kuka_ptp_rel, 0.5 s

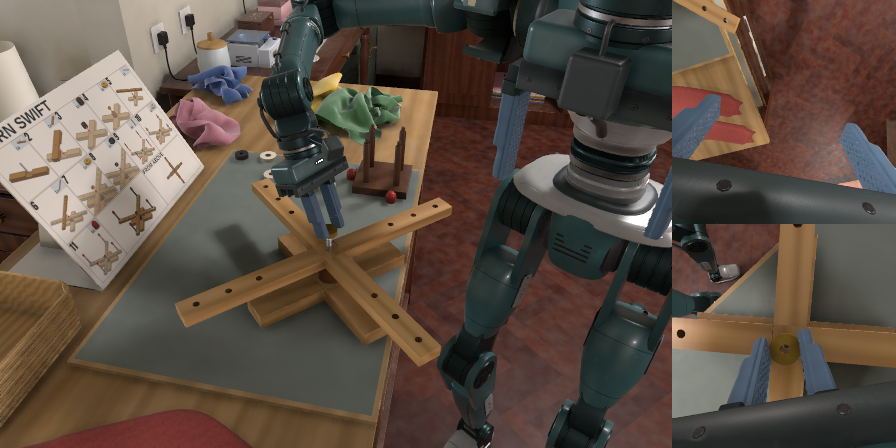R joints 60 73 -71 112 96 -71 124, 392 -270 137, -1 37 -93, 100 2 0, 26. L joints 118 21 -95 73 -67 102 -127, 503 97 416, 0 0 -100, 0 100 0, 110. Torso joints 480. Base. Camera 890 199 645, -59 -54 -59, -67 74 0

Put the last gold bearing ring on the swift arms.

R: PTP_REL {A1 -2.23, A2 -1.01, A3 -1.05, A4 -1.16, A5 -1.82, A6 2.55, A7 -0.71}
R: GRIP(0.0)
